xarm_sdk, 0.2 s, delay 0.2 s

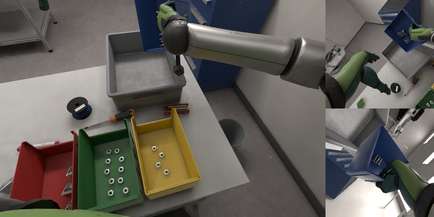R 684 87 301, 92 -37 -13, 34 92 -21, 0, tips 12 35 124, 18 47 123, 4 50 124, -14 53 123, -27 54 110. L 455 320 444, 0 0 -100, -99 -15 0, 96, tips 15 12 123, 21 -106 124, 4 -106 125, -13 -107 122, -28 -104 102. Camera 120 17 590, 55 13 -82, 23 -97 0
right.set_servo_cartesian([683.6, 87.1, 300.8, -121.1, 75.5, -142.1])
right.set_gripper_position(0)
right.move_thumb(11.8, 35.4, 123.8)
right.move_index(17.6, 46.8, 122.6)
right.move_middle(3.8, 50.3, 123.6)
right.move_ring(-13.6, 53.0, 123.2)
right.move_little(-27.5, 53.5, 110.0)
left.set_servo_cartesian([455.2, 320.4, 443.8, -180.0, 0.0, -81.1])
left.set_gripper_position(850)
left.move_thumb(15.0, 11.9, 123.1)
left.move_index(21.1, -105.6, 124.2)
left.move_middle(4.0, -106.2, 125.3)
left.move_ring(-12.6, -106.9, 121.5)
left.move_little(-28.2, -104.3, 102.2)

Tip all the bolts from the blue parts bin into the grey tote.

right.set_servo_cartesian([688.4, 110.0, 301.9, -56.6, 74.3, -71.3])
right.move_thumb(10.7, 66.6, 109.3)
right.move_index(19.9, 40.3, 120.2)
right.move_middle(4.8, 41.5, 118.6)
right.move_ring(-11.5, 42.4, 118.4)
right.move_little(-25.5, 47.9, 107.0)
left.set_servo_cartesian([454.8, 320.3, 444.0, -180.0, 0.0, -81.1])
